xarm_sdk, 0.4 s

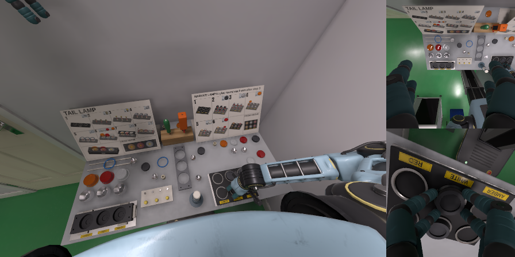R 213 -238 41, 0 0 -100, -38 92 0, 36, tips 19 -27 131, 19 25 131, -19 24 131, -19 -25 131. L 490 285 646, 0 0 -100, 0 -100 0, 112, tips 19 66 131, 19 -66 131, -19 -66 131, -19 66 131. Base. Head -10 54. Camera 125 -14 713, 58 -11 -81, -18 -98 0
right.set_servo_cartesian([213.2, -238.2, 41.0, -179.8, 0.0, -157.5])
right.set_gripper_position(270)
right.move_thumb(19.1, -27.0, 131.3)
right.move_index(18.6, 24.7, 130.9)
right.move_middle(-18.6, 23.6, 131.4)
right.move_ring(-18.6, -24.6, 131.2)
left.set_servo_cartesian([489.8, 284.8, 646.2, 180.0, 0.1, 0.0])
left.set_gripper_position(850)
left.move_thumb(18.6, 66.1, 131.0)
left.move_index(18.6, -66.1, 131.0)
left.move_middle(-18.6, -66.1, 131.0)
left.move_ring(-18.6, 66.1, 131.0)
base.move(0.0, 0.0, 0.0)
head.move(-10.5, 54.0)

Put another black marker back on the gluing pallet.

right.set_servo_cartesian([238.0, -226.9, 66.1, -180.0, 0.0, -155.0])
right.set_gripper_position(386)
right.move_thumb(19.1, -34.4, 131.3)
right.move_index(18.6, 33.1, 131.0)
right.move_middle(-18.6, 33.1, 131.5)
right.move_ring(-18.6, -32.9, 131.2)
left.set_servo_cartesian([489.7, 284.7, 646.3, 180.0, 0.1, 0.0])
base.move(-0.1, 0.1, 0.0)
